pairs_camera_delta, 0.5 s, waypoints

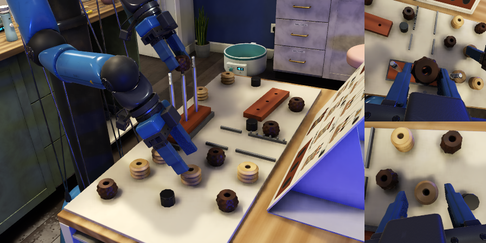R 6 77 839, 58 77 27, -27 50 -82, 62. L -10 -150 968, 54 84 7, -51 40 -76, 44. Base. Camera 559, -7 -86 -50

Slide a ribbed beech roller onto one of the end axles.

R: position x=+0 y=+0 z=+0 | L: position x=+0 y=+9 z=+9 grip=-10
